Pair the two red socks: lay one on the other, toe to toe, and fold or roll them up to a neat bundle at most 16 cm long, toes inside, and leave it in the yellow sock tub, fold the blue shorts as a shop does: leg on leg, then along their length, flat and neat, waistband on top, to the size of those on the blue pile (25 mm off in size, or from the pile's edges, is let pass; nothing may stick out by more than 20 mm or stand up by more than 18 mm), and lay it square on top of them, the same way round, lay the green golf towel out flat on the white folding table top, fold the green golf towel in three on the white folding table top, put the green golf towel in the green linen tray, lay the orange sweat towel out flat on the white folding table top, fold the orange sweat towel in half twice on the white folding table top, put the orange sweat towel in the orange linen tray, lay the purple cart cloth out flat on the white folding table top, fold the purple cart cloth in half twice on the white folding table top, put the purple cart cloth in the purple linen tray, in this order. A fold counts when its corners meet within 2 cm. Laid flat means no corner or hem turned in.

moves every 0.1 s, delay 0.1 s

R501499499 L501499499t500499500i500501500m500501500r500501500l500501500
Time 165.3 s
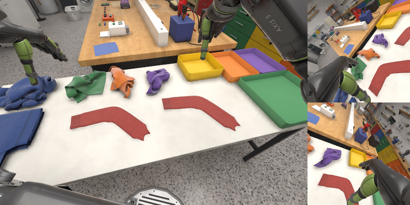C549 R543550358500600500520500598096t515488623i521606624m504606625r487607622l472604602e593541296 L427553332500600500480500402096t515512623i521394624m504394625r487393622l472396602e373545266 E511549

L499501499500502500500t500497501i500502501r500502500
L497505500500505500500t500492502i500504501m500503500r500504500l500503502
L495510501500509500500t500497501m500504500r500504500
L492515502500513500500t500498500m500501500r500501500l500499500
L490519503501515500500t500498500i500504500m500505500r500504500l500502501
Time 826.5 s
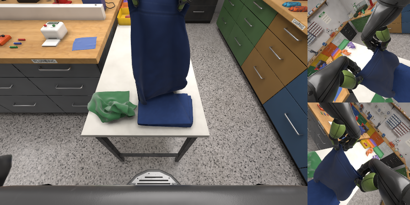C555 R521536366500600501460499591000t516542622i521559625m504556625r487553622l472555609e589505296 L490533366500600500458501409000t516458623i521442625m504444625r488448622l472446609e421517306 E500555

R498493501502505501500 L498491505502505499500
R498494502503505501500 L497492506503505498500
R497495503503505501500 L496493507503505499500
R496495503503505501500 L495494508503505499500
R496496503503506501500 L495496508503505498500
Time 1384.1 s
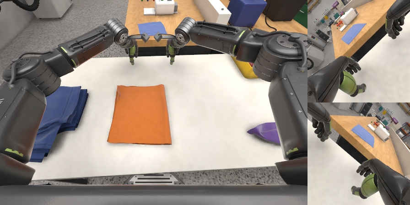C555 R524606398500600500486500599044t515518624i521576626m504576626r487577621l473579610e576545314 L476606397500600500487500401044t515483624i521424625m504423625r487423621l472421610e424558312 E500555

B472510501
R499495494 B459514501
B451516502
L499497496500500500500 B447518502
L500500500 B449517501
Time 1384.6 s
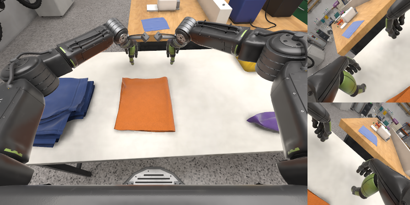C555 R524606397500600500486500599044t515518624i521576626m504576626r487577621l473579610e577544313 L476606396500600500487501401044t515483624i521424625m504423625r487423621l472421610e423558311 E500555

B457515501
B468511501
B481506501
hold
hold
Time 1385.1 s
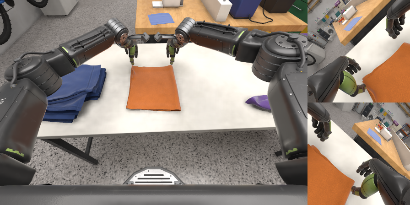C555 R525606399500600500486500599044t515518624i521576626m504576626r487577621l473579610e577545316 L476606398501600500487500401044t515483624i521424625m504423625r487423621l472421610e426559314 E500555

hold
hold
hold
hold
hold
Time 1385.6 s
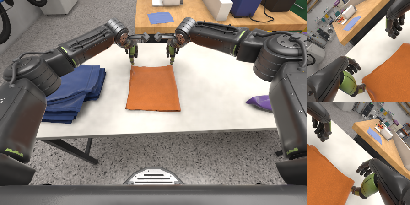C555 R524606397500600500486500599044t515518624i521576626m504576626r487577621l473579610e577545314 L476607397500600500487500401044t515483624i521424625m504423625r487423621l472421610e424558312 E500555

hold
hold
hold
R500501498 L500501498
R500505498 L500504499
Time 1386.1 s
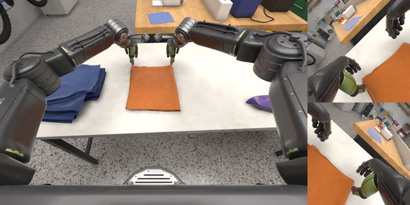C555 R524606398500600500486500599044t515518624i521576626m504576626r487577621l473579610e576545314 L476607397500600500487500401044t515483624i521424625m504423625r487423621l472421610e425558312 E500555

R500510498 L500509499
R499512498 L501512500
R499513498 L500513500
R499514498 L500513499
R499512498 L500512499
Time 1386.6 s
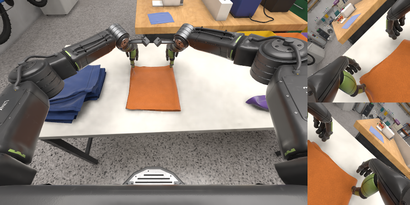C555 R524612397500600500486500599044t515518624i521576626m504576626r487577621l473579610e576548315 L476612397500600500487500401044t515483624i521424625m504423625r487423621l472421610e425561312 E500555

R499510497 L500510499
R500507498 L500507499
R500505498 L500504499
L500502499
L500500499
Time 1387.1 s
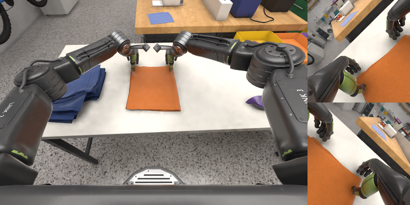C555 R524618397500600500486500599044t515518624i521576626m504576626r487577621l473579610e575551315 L476618397500600500487500401044t515483624i521424625m504423625r487423621l472421610e426564312 E500555

hold
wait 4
R499498499
hold
hold
hold
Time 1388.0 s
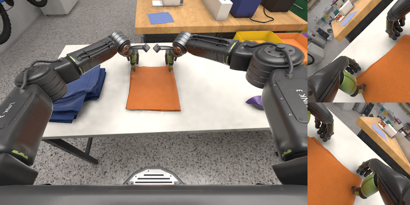C555 R523618397500600500486500599044t515518624i521576626m504576626r487577621l473579610e575551315 L476618398500600500487500401044t515483624i521424625m504423625r487423621l472421610e426564312 E500555

R500500498
R500501498 L500500499
R501502499 L500502499
R501501499 L500502499
R500501498 L500502499
R500502499t499500500 L500502498
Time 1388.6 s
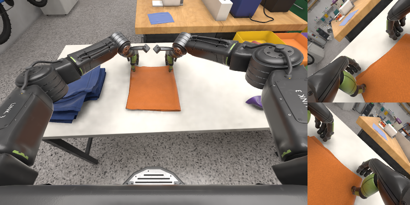C555 R524619397500600500486500599044t516518624i521576626m504576626r487577621l473579610e575552315 L476619398500600500487500401044t515483624i521424625m504423625r487423621l472421610e427565312 E500555

R500503499 L500502498
Rt499499500 L500502499
hold
Lt500500501
hold
hold
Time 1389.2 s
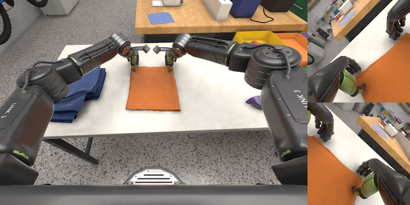C555 R523619397500600500486500599044t515518624i521576626m504576626r487577621l473579610e575552315 L476619398500600500487500401044t515483624i521424625m504423625r487423621l472421610e427565312 E500555

R501502498t500502500i500498500m500499500r500493500l500493500 L500502498t500497500i500501500r500505500l500505500
R501502497t500507499i500496499m500498499 L500502496t501492499i500504500m500501500r500506500
R501502496t500504500i500494500m500495500r500495500l500497499 L500502495t500494500i500505500m500504501r500505500l500503499
R501502495t500504500m500495500l500499499 L499502496i500505500l500502500
R501502496i500496500m500496500r500497500l500497500 L499502496t501496500i500505500m500505500r500504500l500505500
R501502496t500502501i500496500m500495500 L499502496t500495500i500505500m500506500
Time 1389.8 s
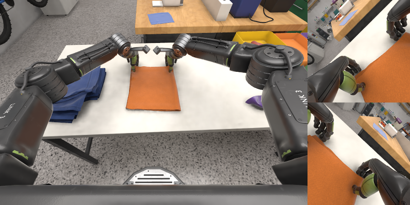C555 R524619396500600500486500599033t515523624i521571626m504571625r487570621l473573609e576552315 L476619397500600500487500401035t515478625i521429625m504427626r488429621l472426609e425565312 E500555

R502502496t500502501i500495500m500495500r500496500l500495500 L499502495t500495500i500505500m500506500r500504500l500505500
R502502495t500502501i500495500m500495500r500496500l500496500 L500503495t500495500i500505500m500505500r500504500l500504500
R501502495t500503500i500495500m500495500r500496500l500495500 L500503495t500495500i500505500m500506500r500504500l500506500
R501502495t500503500i500495500m500495500r500496500l500495500 L499503495t500495500i500505500m500506500r500504500
R501503495t500503500i500495500m500495500r500496500l500495500 L499503495t501496500i500506500m500506500r500504500l501506500
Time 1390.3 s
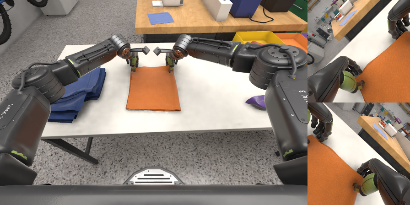C555 R524619394500600500486500599022t515528624i521565625m504565625r487565621l473567609e577551315 L476619395500600500487500401022t514471624i521436626m504434626r488435621l472434610e424565311 E500555

R501502495t500502501i500494500m500495500r500496500l500495500 L499503495t500495500i500506500m500506500r500504500
R501502495t500502501i500494500m500495500r500496500l500495500 L499503495t500495500i500507499m500507499r500504500l500506500
R501503495t500502501i500494500m500495500r500496500l500495500 L499503495t500495500i500508499m500507499r500504500l500506500
Rt500503500i500493499m500494499r500496500l500495500 Lt500494499i500508499m500508498r500504500l500506500
R501503497t500504500i500493499m500494499r500495500l500495500 L500503496t500492499m501502499r500505500l500506500
